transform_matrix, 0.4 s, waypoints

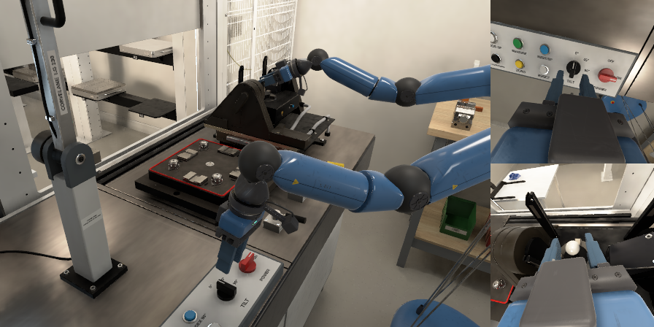R 919 -76 250, 86 20 -47, 22 -97 0, 49. L 594 678 129, 16 15 -97, 1 -99 -15, 33. Camera 312 1147 653, 42 -77 -49, -87 -49 4
right matrix: 0.455 0.224 0.862 0.919 0.105 -0.974 0.198 -0.076 0.884 0.000 -0.467 0.250; gripper: 0.049
left matrix: 0.986 0.014 0.165 0.594 -0.011 -0.989 0.150 0.678 0.165 -0.150 -0.975 0.129; gripper: 0.033

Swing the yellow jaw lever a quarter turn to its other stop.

right matrix: 0.462 0.224 0.858 0.864 0.107 -0.974 0.197 -0.088 0.881 0.001 -0.474 0.278
left matrix: 0.986 0.014 0.165 0.593 -0.011 -0.989 0.150 0.678 0.165 -0.150 -0.975 0.129
